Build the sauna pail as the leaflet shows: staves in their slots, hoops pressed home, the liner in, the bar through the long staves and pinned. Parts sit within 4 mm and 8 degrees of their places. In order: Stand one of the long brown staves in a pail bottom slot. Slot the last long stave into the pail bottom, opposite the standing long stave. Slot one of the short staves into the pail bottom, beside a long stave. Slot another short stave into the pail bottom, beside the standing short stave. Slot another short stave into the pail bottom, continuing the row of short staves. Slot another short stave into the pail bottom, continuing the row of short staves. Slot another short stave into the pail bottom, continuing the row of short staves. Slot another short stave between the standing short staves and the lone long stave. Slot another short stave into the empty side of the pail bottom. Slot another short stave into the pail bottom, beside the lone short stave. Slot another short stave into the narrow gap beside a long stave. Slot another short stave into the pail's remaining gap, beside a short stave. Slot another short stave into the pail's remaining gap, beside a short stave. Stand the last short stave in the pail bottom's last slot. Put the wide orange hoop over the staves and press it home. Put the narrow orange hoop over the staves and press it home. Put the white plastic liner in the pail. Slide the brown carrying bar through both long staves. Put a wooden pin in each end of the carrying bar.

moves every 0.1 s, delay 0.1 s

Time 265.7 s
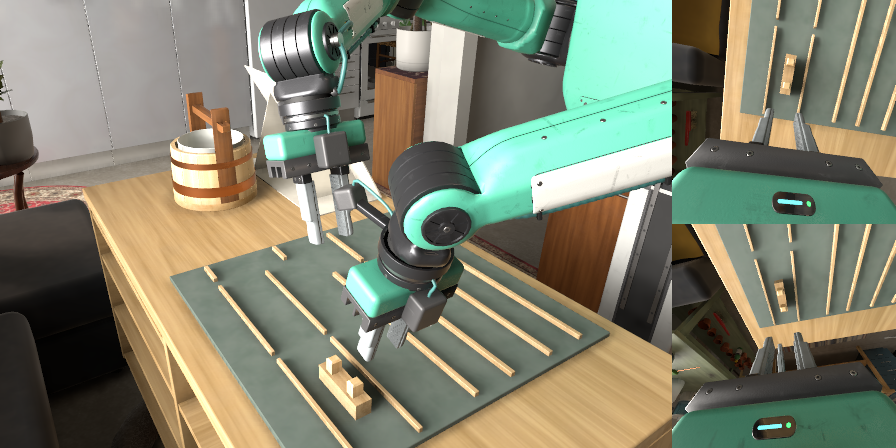C527 R500580390516596476584500554030e527512489 L514600368484596525584500555030e612520361

R502551504 L495525517
R503549503 L496522515
R504545503 L497518511
R504539502 L498513509
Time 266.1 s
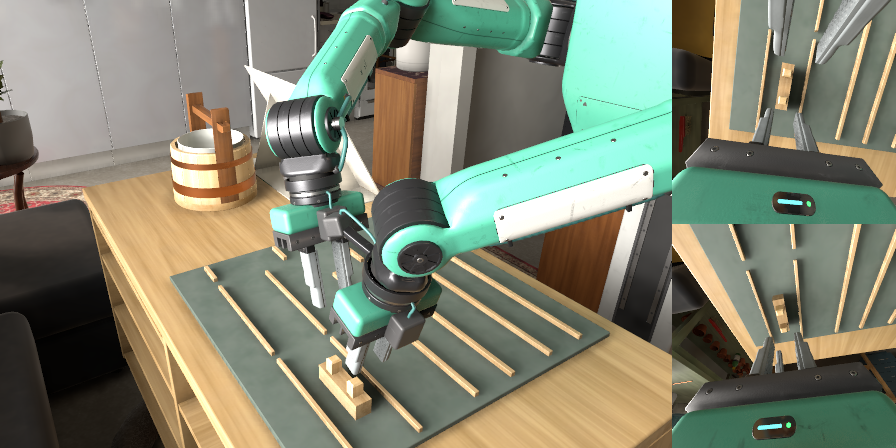C527 R501603391516596476584500554030e525523488 L511611375484596525584500555030e608527364

R503527501 L500509507
R502516501 L501505505
R501506501 L501502502
L501500501
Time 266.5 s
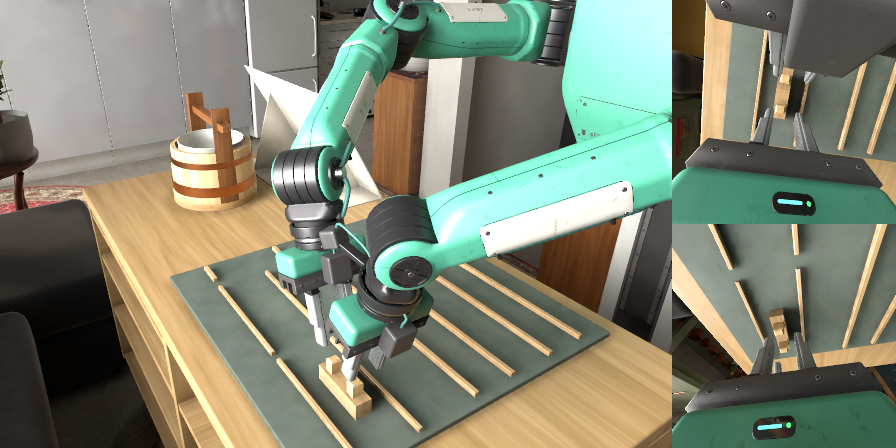C527 R502615391516596476584500554030e525530487 L510616378484596525584500555030e606529365

hold
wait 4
R502498500 L502498500
R502497499
L502498500
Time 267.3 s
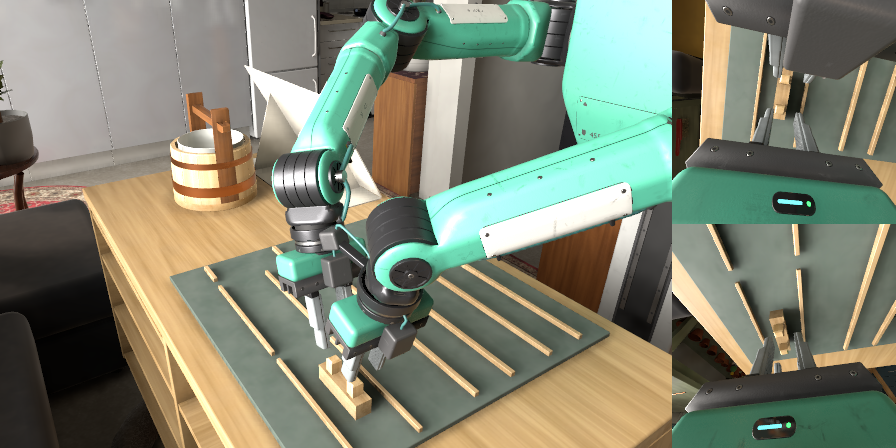C527 R502616391516596475584500554030e525531487 L510617378484596525584500555030e606530366

hold
hold
R501500501 L501500500
R499506499 L499505500
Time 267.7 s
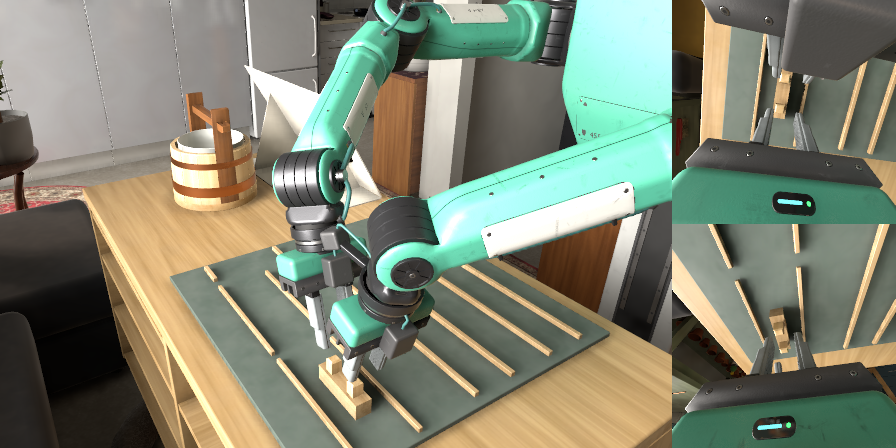C527 R502616390516596475584500554030e525531486 L510616378484596525584500555030e606529365

R497512497 L497511500
R496515498 L497515500
R498514500 L499513500
R501512501499499500500 L501510501
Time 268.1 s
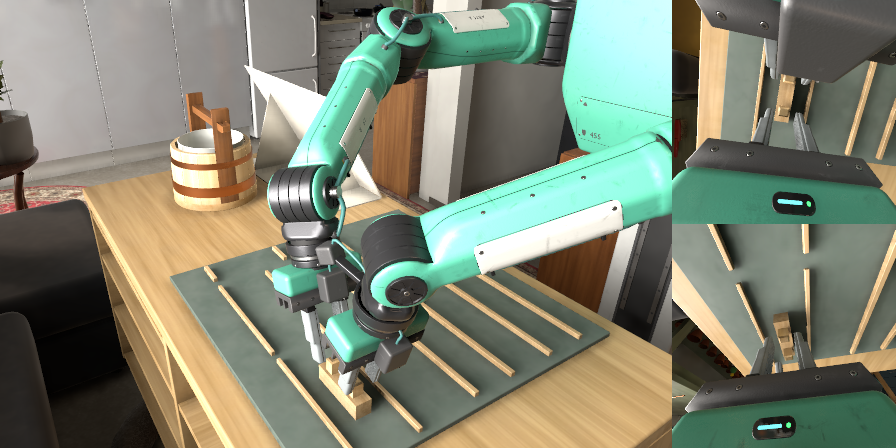C527 R500622389516596476584500554030e526535484 L508622377484595525584500555030e605533367

R502509502 L501507501
L501504501
R501500502
hold
